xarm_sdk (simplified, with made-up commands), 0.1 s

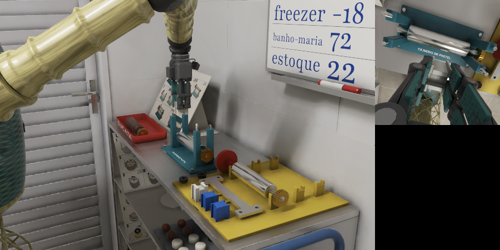R 724 -48 222, -1 -1 -100, -10 -99 1, 28. Base. Camera 88 -1170 546, 48 82 -30, 86 -51 -2
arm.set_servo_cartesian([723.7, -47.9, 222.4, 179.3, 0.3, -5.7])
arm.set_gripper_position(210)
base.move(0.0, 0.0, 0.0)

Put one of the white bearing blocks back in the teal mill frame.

arm.set_servo_cartesian([746.4, -0.1, 235.9, 179.6, 0.0, -5.7])
arm.set_gripper_position(134)
base.move(0.2, 0.0, 0.0)
